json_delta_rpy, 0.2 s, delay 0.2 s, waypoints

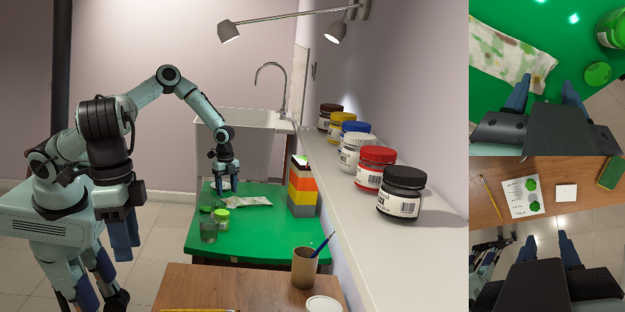R 303 -636 285, 18 0 -98, 0 -100 0, 39. L 434 302 31, 10 -3 -99, -83 -55 -6, 54. Camera 490 -1308 668, -2 96 -29, 100 4 6

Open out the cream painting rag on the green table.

{"right": {"position": {"x": 0.0, "y": -0.1, "z": -0.2}}, "left": {"position": {"x": 4.1, "y": 1.0, "z": 19.4}, "rotation": {"roll": -0.3, "pitch": 2.1, "yaw": 22.3}, "grip": 0.63}}
